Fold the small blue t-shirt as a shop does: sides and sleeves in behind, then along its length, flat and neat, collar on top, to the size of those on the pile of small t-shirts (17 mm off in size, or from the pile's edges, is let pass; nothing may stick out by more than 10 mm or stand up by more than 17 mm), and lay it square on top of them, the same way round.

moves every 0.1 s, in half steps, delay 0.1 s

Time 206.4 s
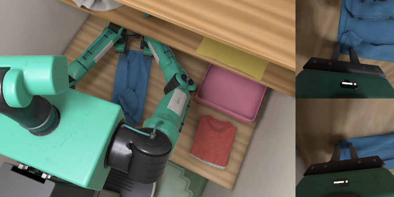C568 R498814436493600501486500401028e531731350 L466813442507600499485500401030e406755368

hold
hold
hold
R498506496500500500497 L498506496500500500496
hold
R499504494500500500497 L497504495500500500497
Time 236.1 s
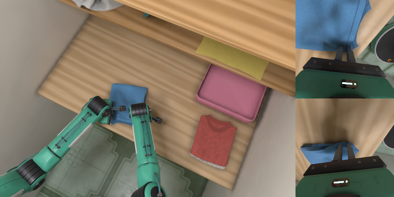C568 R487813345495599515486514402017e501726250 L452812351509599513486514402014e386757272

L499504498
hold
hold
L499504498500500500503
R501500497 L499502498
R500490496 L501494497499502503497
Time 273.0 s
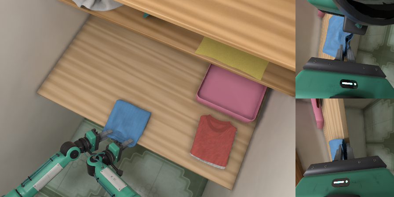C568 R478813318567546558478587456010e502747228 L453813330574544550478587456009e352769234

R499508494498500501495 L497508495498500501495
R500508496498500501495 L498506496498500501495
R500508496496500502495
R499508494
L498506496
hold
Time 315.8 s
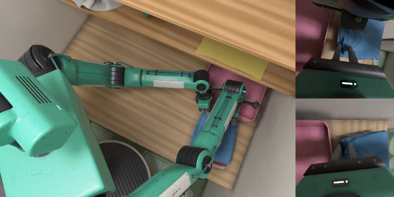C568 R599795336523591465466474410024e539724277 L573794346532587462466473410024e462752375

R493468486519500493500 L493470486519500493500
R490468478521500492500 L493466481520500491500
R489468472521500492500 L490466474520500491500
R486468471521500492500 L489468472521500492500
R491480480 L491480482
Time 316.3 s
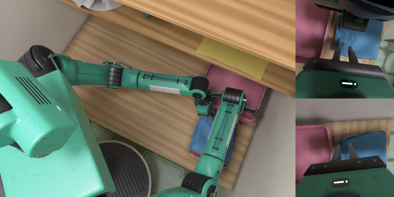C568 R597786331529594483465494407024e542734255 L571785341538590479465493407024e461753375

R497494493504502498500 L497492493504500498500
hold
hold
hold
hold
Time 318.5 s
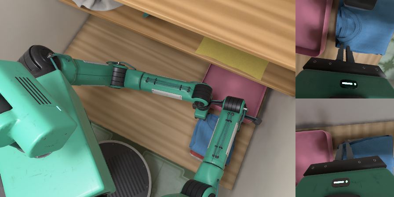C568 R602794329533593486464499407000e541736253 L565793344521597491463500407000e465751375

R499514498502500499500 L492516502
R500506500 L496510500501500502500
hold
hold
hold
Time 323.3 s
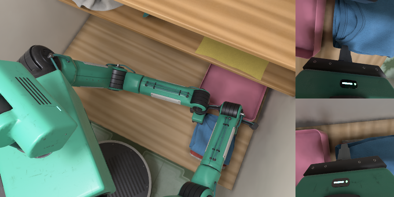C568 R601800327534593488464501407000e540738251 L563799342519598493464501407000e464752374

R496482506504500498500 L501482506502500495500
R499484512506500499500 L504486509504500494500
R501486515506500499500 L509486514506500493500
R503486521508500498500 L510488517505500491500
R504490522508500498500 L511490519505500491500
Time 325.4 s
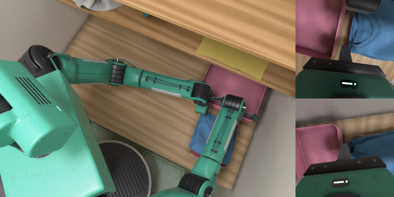C568 R604798341535594501465514408000e539736259 L570797354530595502464513407000e464750379

R498510496 L496508500
R498508496 L496508500
R498508496 L496510500501500502500
R499508498 L496510500
R499508498 L497508499501500502500
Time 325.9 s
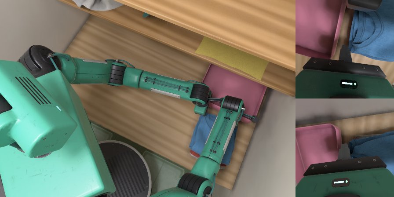C568 R604800340535594500465514407000e539736259 L569800355530595503464514408000e463751378

R500508496 L496508500
R498510496 L496508500501500502500
R499508498 L495508498
R499508498 L496508497501500502500
R500508496 L496508497
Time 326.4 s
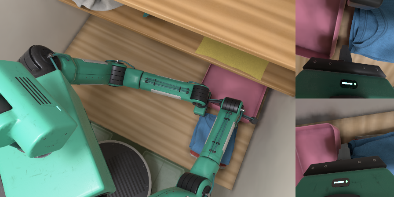C568 R604804340535594500465514407000e538737259 L569803355528596503464514408000e463751378

R497504495 L498504496
R497498493 L495500494
R496496491 L494498492
R495498489 L493498490
R494500487 L495498489
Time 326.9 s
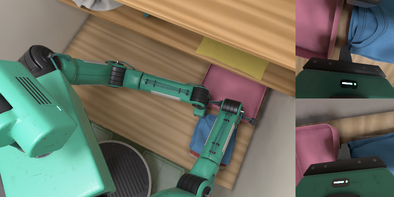C568 R604805339535593501465514407000e538738257 L568804353528596504464514408000e463752377

R492498488 L496498491
R493498490 L496498491
R495500494 L496498491
R497498495
R498498496
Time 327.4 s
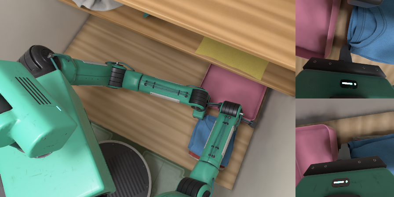C568 R603805336535593501465514407000e538739255 L567804351528596504464514408000e462752376

hold
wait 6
L499496498
R497494499 L500494500
R498492501 L500492500
R499492498 L497492499
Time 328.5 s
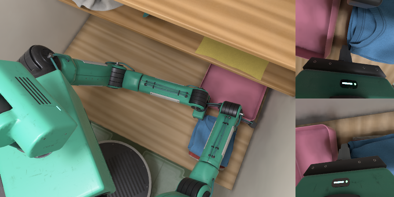C568 R603804336535594500465514407000e538739255 L567804351528596504464514408000e463752376

R497494495 L496496495
R497498493 L495498494
R495498494 L497498493
R495498494 L497498495
R495498494 L496498495
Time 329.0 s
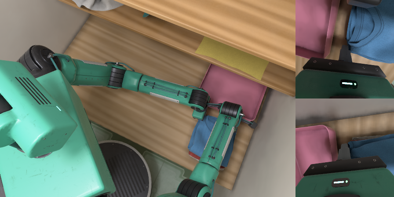C568 R602804335535593501465514408000e538739253 L567803350528596504464514408000e462752376

L496498495
hold
hold
hold
R501490502 L501492502
R500482504 L503484505
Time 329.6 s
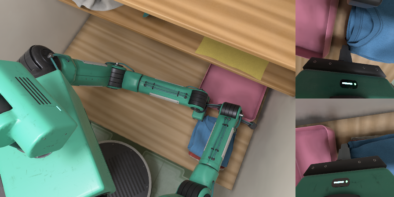C568 R602804335535594500465514407000e538739253 L567803350528596504464514408000e462752376

R498478505 L503478505499500498500
R497476504 L501476502498500496500
R493472499 L501474497498500496500
R489472496498502501500 L499474494497500495500
R488474493496502502500 L501472488495500494500
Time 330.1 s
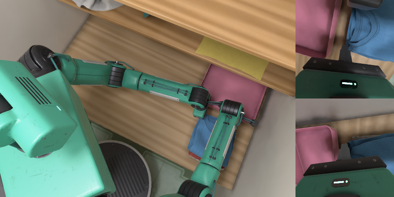C568 R602798336535594500465514408000e539738252 L568797350530595502464514408000e462752377

R486474489496500502500 L499476485493502494500
R485482487496500502500 L500482482493502494500
R484492485495500503500 L499490483494500496500
R484496485 L497494479494500496500
R485496483496500502500 L496496478494500496500
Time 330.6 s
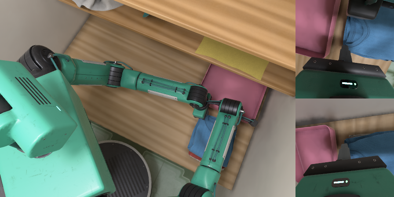C568 R599794333534594497464510407000e540739250 L568793347534594497464510407000e461752377

R483496479496500502500 L495498476495500498500
R483496479496500502500 L495498476495500498500
R485498478496500502500 L495498476
R487498482496500502500 L494496478497500499500
R492498488 L496498486497502499500
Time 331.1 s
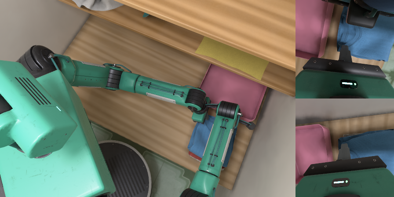C568 R595793328532594494464506407000e539741245 L567793340536593493465507407000e460754374

L497498495
hold
L497498499
R497498499
R497502499 L497504499
R497508499499500498500 L497508499500498500500
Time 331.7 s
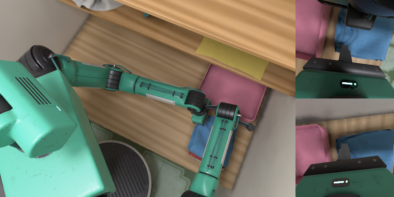C568 R594793327532594493464505407000e539741244 L567793339537593491464506407000e459754374

R496510500 L496510497
R496510500 L496508497
R495508498 L495508498
R495508498 L497508499
R497510499 L497510499
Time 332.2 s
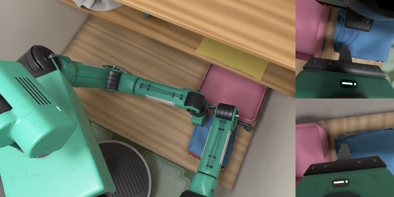C568 R593796327533594493464505407000e538742244 L566796338536593492465505407000e459755373

R497510499 L496510497
R495508498 L496508497
R495508498 L496508497
R497510499 L495508498
R497508499 L497508499
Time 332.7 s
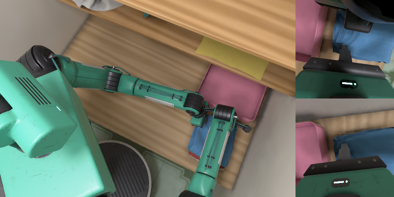C568 R593799326533594493464505407000e537743245 L566799338536593492465505407000e458756373

hold
hold
hold
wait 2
L497500499
R500500500
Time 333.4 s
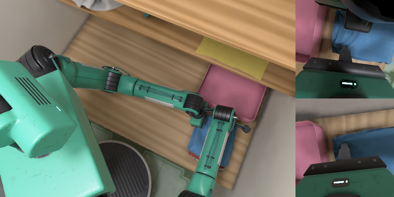C568 R593800326533594493464505407000e537743245 L566800338537593492465506407000e458756372

hold
L500500500
R497500499
L499500498
R500500500 L500500500
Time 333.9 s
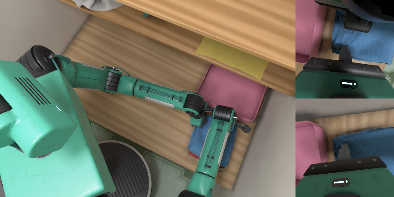C568 R593801326533594493464505407000e537743245 L566800338537593492465506407000e458756372

R504500503 L502502504
R504500505 L504500505
R504500505 L504500505
R504498505 L504500505
R504498505 L504500505
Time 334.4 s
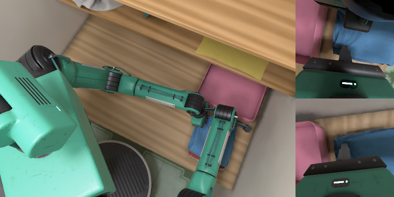C568 R594801328533594493464505407000e537742247 L567801339536593492465505407000e459755372

R504500505 L506500504
R504500503 L504500505
R504500503 L504500505
L501500502499500498500
L500498500
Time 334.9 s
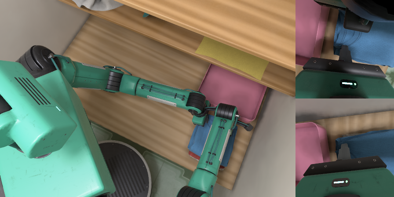C568 R596802329533594493464505407000e538741248 L569801340537593491465505407000e460755372

L498498501500500500500
R499498498
L499500498
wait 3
R499502498 L500502500
R499504498
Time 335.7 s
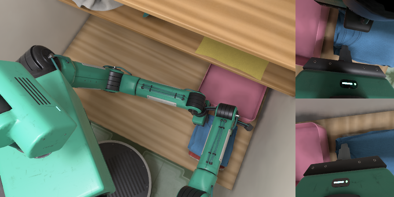C568 R596801329533594493464505407000e538741248 L569801340537593491465505407000e460755372

R500504500
L500502500
R502502499
hold
L500504500
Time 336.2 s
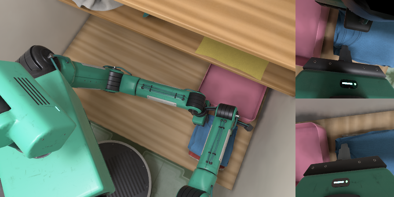C568 R596802329533594493464505407000e538741249 L569801340537593491464505407000e460755372

hold
R500504500
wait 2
R501490497 L499490498
R501478497 L499478498
R498470496501500502500 L498472496
R495468494 L493470494
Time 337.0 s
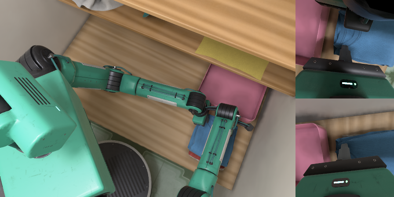C568 R596800328532594492464505407000e539741247 L569799340537593491465505407000e460755373

R494472487 L490472489
R492476484501500497500 L487476482503502501500
R492480473 L483482473504502503500
R489482463501500497500 L478484466504500503500
R488488459 L477488465504498503500
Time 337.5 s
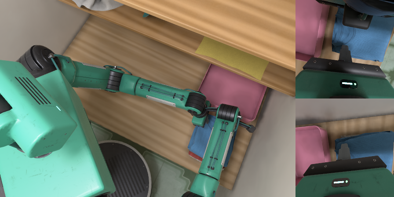C568 R595794324533594493464506407000e539741242 L567793336536593492464506407000e460755372

R489492459501500497500 L478492462504500503500
R491498458 L478496462503500505500
R489502459498500496500 L478500464
R492504468 L482504471502500504500
R494508478 L485508478502500504500
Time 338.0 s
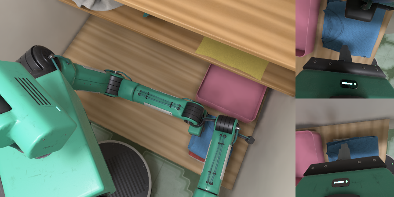C568 R593792312536593494464507407000e538744228 L561792325532594495464507407000e460757367

R497516488 L491516486
R497524493 L495524494
R498528496 L497530499
R499528498 L499530498
R497518499 L499518498
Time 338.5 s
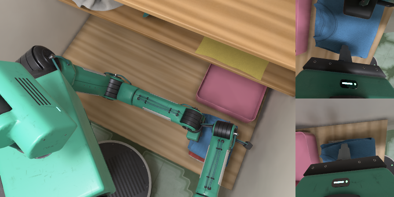C568 R592799310536593493464507407000e536745227 L559798323531595496464507407000e459758365

hold
hold
R498498501
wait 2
R498498501 L496498502
L497498504
R498498501
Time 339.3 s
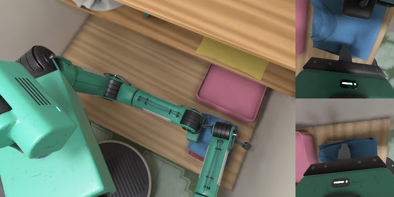C568 R592800310536593493464507407000e536745227 L559800323531595495464507407000e458758365

hold
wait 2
R498500501 L499500498
R500502500 L499502498
R500504500 L500504500
L500504500
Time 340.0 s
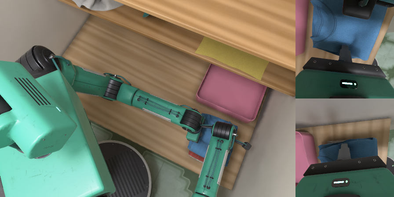C568 R593801310536593493464507407000e536745228 L560800323531595495464507407000e459758365

R500502500 L500504500
R500502500
R500504500 L500504500
L500504500
L500504500
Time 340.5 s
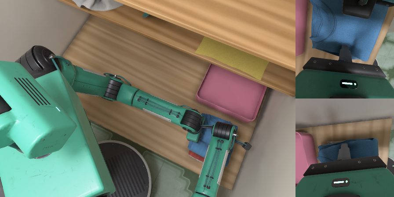C568 R593802310536593493464507407000e536745228 L560801323531595495464507407000e459758364

R499502498
hold
hold
R500502500 L500504500
R500504500
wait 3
R499492498 L498492501
R497480499 L498482501
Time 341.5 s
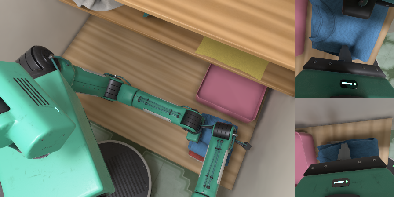C568 R593802310536593493464507407000e536746228 L560802323531595495464507407000e459758364

R497474499 L498476501499500498500
R495470498 L495472498
R492470493 L493468494
R491470486 L493468490
R488472479 L491470485
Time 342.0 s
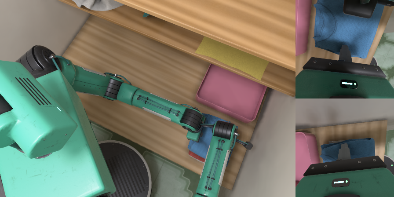C568 R592795309536593493464507407000e537744225 L559795322532595495464507407000e459757365

R485478474 L490474478
R484486470 L487484473
R483494468 L484494470
R485500467 L484498470
R486502471 L485500474
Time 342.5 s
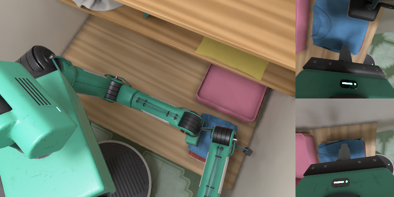C568 R589791301536593493464507407000e536745216 L556791315532595495464507407000e459758361

R492508479 L491508485
R496514491 L497516493
R496522495 L498524496
R496528497 L496528497
R496530497 L496532497
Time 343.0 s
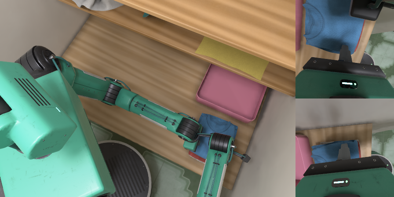C568 R587796297535593493464507407000e534746213 L555795312531595495464507407000e458759360

R497528499 L497530499
R498516501 L497518499
R498504501
hold
hold
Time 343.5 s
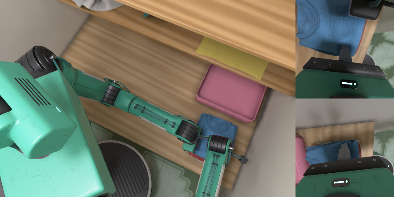C568 R587801297536593493464507407000e533746213 L555800311532595495464507407000e457760359

hold
R498500501 L498500501
R498502501
R500502500 L500502500
R500502500 L500504500
L500504500
R498500501 L500504500
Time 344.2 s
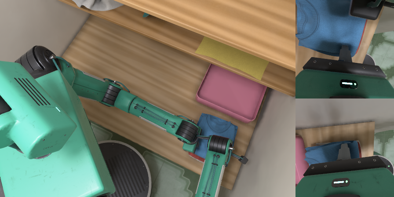C568 R588802297536593493464507407000e533746214 L556801311532595495464507407000e457760359

hold
R500502500 L498502501
L498504501
hold
R500502500
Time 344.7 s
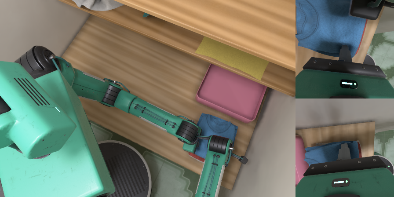C568 R588802297536593493464507407000e533746214 L556801311532595495464507407000e457760359

hold
hold
L500504500
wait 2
L498504501
L498502501
R498494501499500498500 L498496501
R496484502 L497488504501500502500
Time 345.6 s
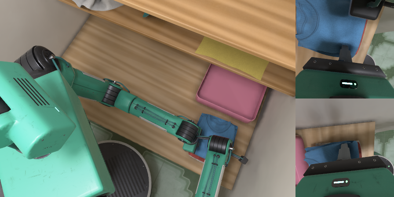C568 R588802297536593493464507407000e533746214 L556801311532595495464507407000e457760359

R496478502 L497480504
R496476502 L496476502
R494474496 L495472498
R491474491 L493472494
R491480485 L490476489501500502500
